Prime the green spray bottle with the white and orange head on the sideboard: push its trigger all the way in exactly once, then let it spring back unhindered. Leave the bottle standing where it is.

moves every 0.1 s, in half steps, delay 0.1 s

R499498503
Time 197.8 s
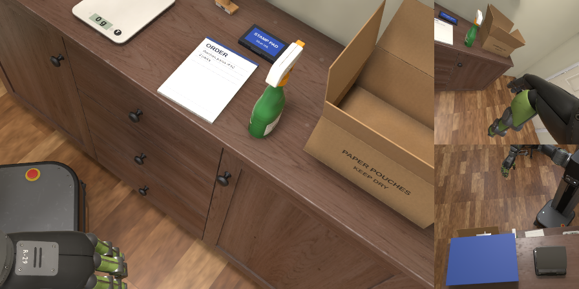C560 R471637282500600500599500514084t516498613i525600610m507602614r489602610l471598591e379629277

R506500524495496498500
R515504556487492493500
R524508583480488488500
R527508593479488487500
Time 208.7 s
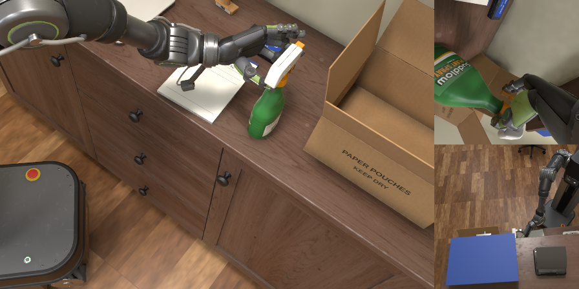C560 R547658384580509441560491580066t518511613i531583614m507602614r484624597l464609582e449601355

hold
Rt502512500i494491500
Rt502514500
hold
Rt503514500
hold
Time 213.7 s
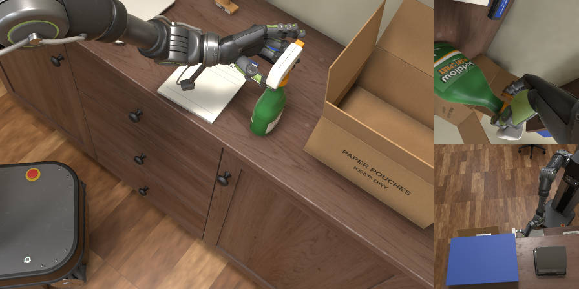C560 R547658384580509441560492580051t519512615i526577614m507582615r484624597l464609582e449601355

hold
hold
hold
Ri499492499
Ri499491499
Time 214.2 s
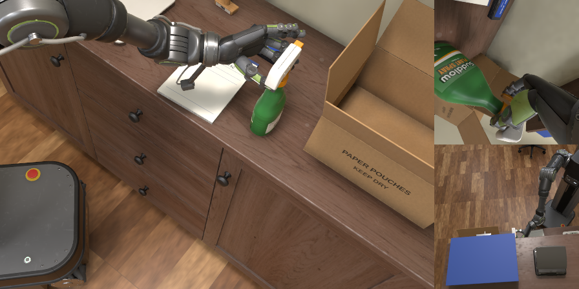C560 R547658384580509441560492580050t519510615i526575614m506579615r484624597l464609582e449601355

R497498499
hold
Ri498491499
hold
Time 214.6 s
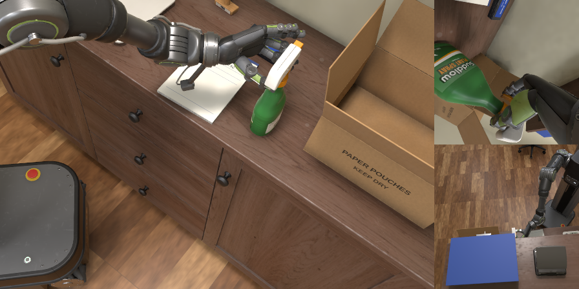C560 R547658384580509441560492580050t519510615i526573614m506578615r484624597l464609582e449601355

hold
hold
hold
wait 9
Rt500505499i500495499
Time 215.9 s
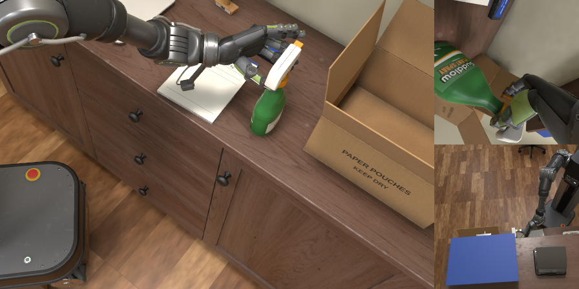C560 R547658384580509441560492580049t519510615i525573614m506578615r484624597l464609582e449601355

Rt501508499i502494500
hold
Ri501494500m500494499
Rt500511500
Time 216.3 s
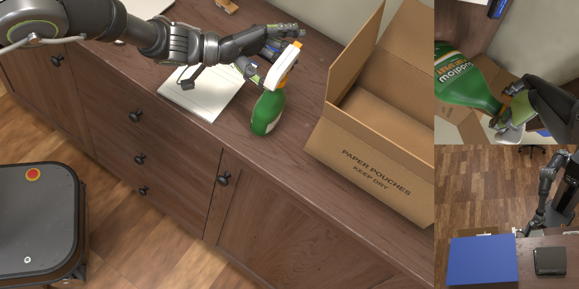C560 R547658384580509441560491580052t520507614i527573614m506577615r484624597l464609582e449601355

hold
Rt500510500i500495500m500493499
hold
hold
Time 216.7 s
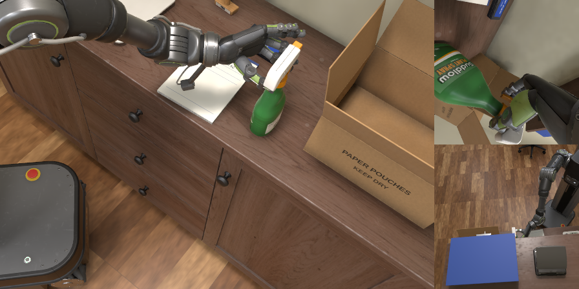C560 R547658384580509441560491580051t519507614i528572614m506576615r484624597l464609582e449601355

hold
Rt500505500i500496500m500493499
Rt501513500i500495500m500492499
Ri500494499
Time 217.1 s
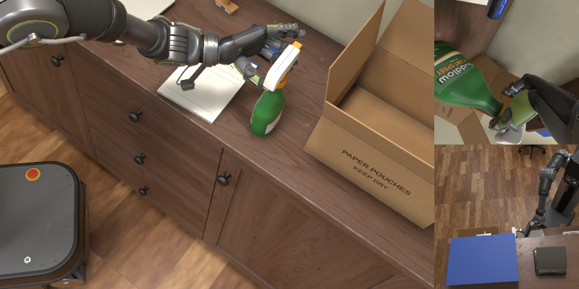C560 R547658384580509441560491580052t519505613i528571614m506575615r484624597l464609582e449601355

hold
hold
Rt501514500i500496499m500493498
Ri500496499m500492498
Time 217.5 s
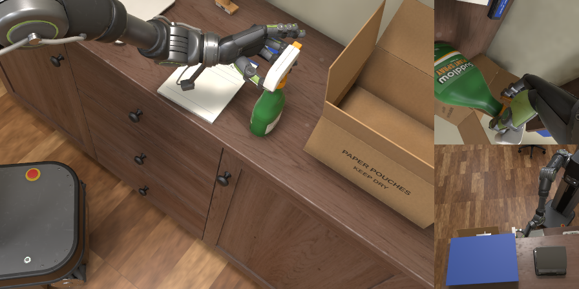C560 R547658384580509441560491580049t519506614i528567613m506574616r484624597l464609582e449601355

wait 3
Ri499494499m500496499
Rm501494501
Ri499493499
Rm501493500
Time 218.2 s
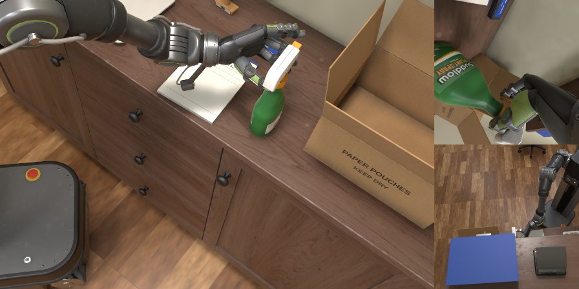C560 R547658384580509441560492580048t519506614i529565613m506573616r484624597l464609582e449601355

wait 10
Ri495491498
hold
hold
hold
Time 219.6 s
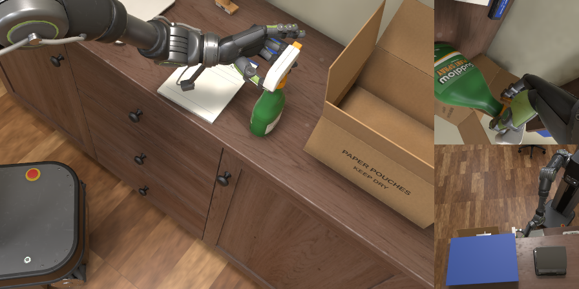C560 R547658384580509441560492580047t518506614i527565613m507572617r484624597l464609582e449601355

hold
Rm500493499
Rt502515500
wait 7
Rm499493498
Rm499490497
hold
hold
Rt502516500
hold
Rm500492498
hold
hold
Rt502513500
Rt502515500
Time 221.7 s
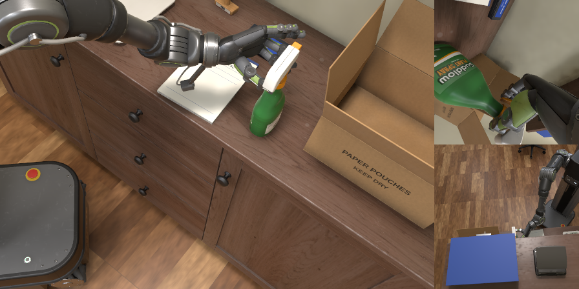C560 R547658384580509441560492580046t518505614i526563613m507571617r484624597l464609582e449601355

hold
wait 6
Ri499494498
hold
hold
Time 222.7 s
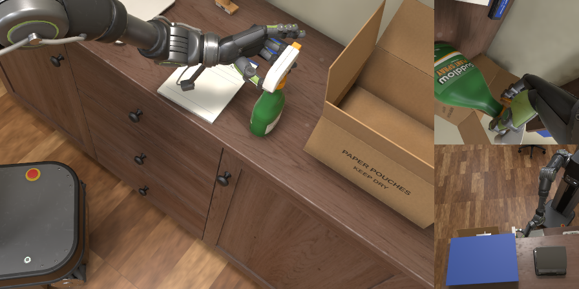C560 R547658384580509441560492580047t519504613i526564613m507570617r484624597l464609582e449601355

hold
hold
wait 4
Rm500509500
hold
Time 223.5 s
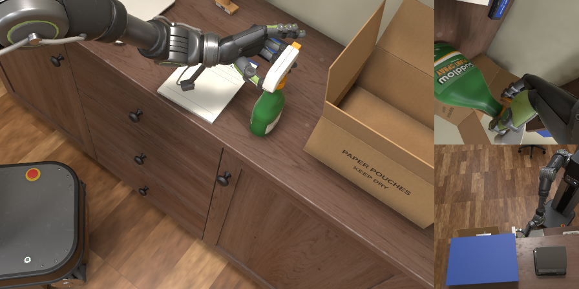C560 R547658384580509441560492580047t519504613i526564613m507571617r484624597l464609582e449601355

Rm500509500
Rt502513500i498490497m500510500
Rt502512500m500504500
Rm500501500
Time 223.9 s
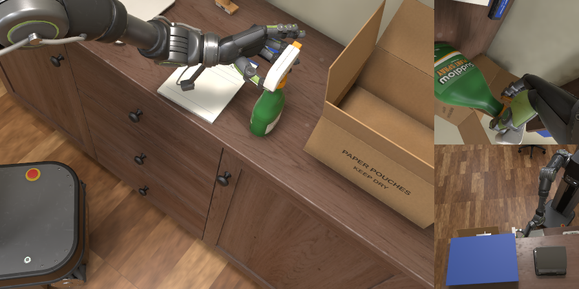C560 R547658384580509441560492580053t518506614i527567613m507583617r484624597l464609582e449601355

hold
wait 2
Rt501507500m500499500
Rt502514500
hold
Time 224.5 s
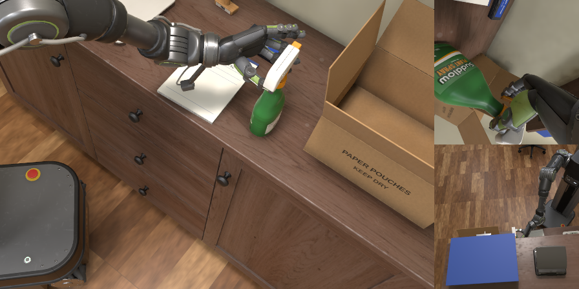C560 R547658384580509441560492580054t518505613i527567613m507582617r484624597l464609582e449601355

Rt502516500
hold
hold
Rt502514500
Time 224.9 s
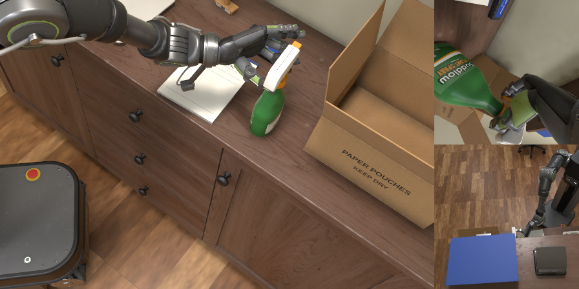C560 R547658384580509441560492580052t518506614i527567613m507581617r484624597l464609582e449601355

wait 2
Rm499492498
Rm500492500
Rm499487497
Rm500487497
Rm499487496
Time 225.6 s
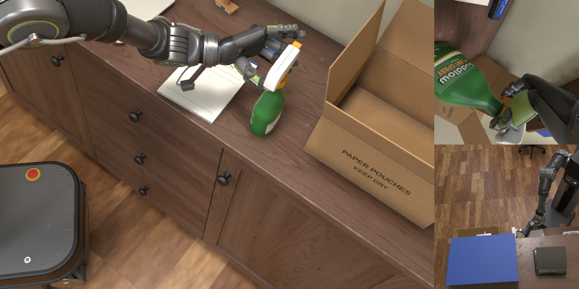C560 R547658384580509441560492580048t518506614i527567613m507575616r484624597l464609582e449601355

Rm500488496
Rt502516500i499493498m499488496
Rm500488496
hold
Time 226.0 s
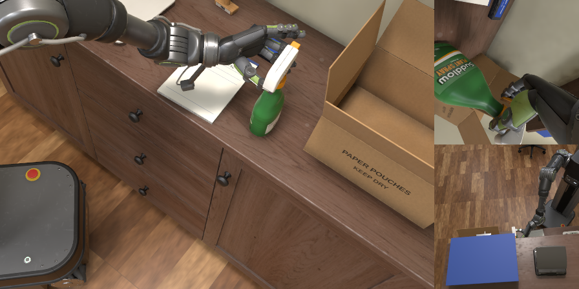C560 R547658384580509441560492580047t519505614i526564612m507571615r484624597l464609582e449601355

hold
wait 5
R499500503498502501500
R500500504497504502500
R502502508495506503500
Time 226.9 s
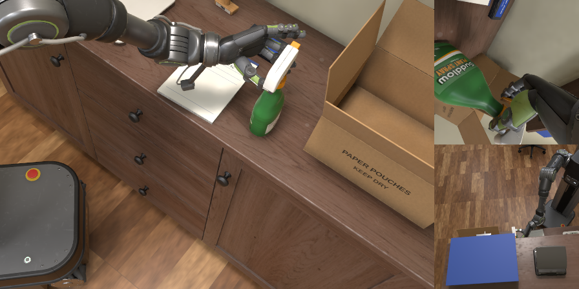C560 R547658384580509440561493579047t519505614i527564612m507571615r484624597l464609582e449601356

R503502505495506503500
R503502505495506503500
R503502505495504503500
R502502508495504503500
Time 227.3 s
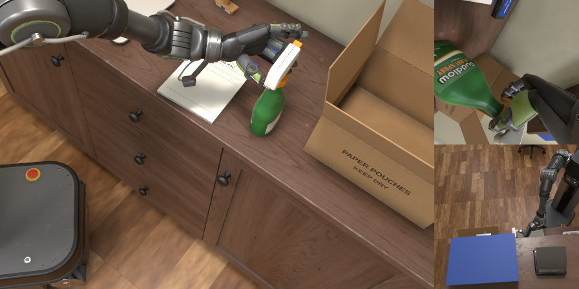C560 R548658385577508437564497577046t519505614i527563612m507570615r484624597l464609582e449603357

R502502508495504503500
R503502505496506505500
R503502505496506505500
hold
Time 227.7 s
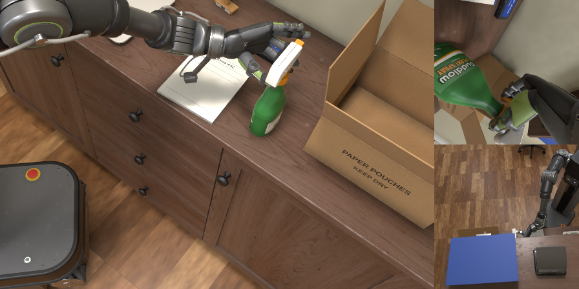C560 R549659386575508434566501575046t519505614i527563612m507570615r484624597l464609582e449605359

hold
hold
Ri498493499
Ri497488496
hold
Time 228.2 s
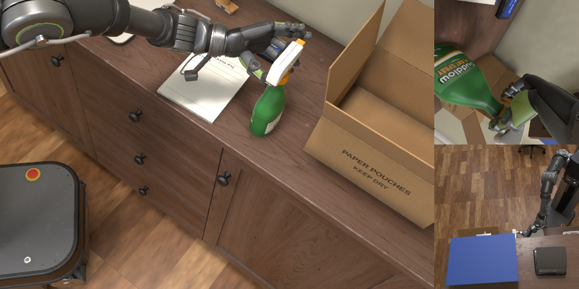C560 R549659386574508433567502574046t519505614i526563612m507570615r484624597l464609582e449606360

Ri498490496
Rt502518500
Rt502519500i499492497
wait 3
Rm500493500
Rm499490497
hold
hold
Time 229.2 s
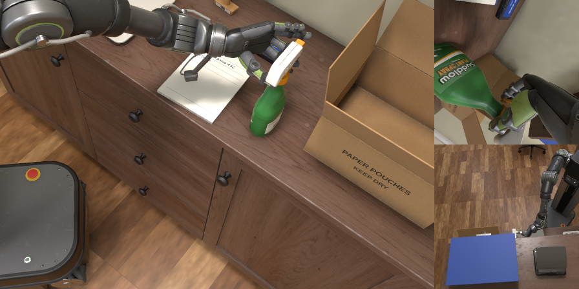C560 R549659386574508433567502574045t518504614i525561611m506568615r484624597l464609582e449606360

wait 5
Ri499488496
hold
Ri498489496
hold
hold
Rt502520500
Ri499490496
hold
hold
R499498503498500501500
R499500503495500503500
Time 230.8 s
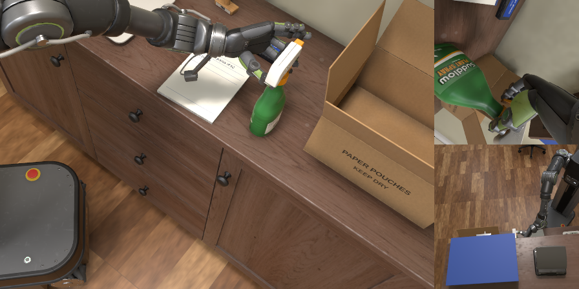C560 R549659386574508433567502574045t518503613i525560611m506568614r484624597l464609582e449606360

R500500504495500503500
R501500502495500503500
R501500502
hold
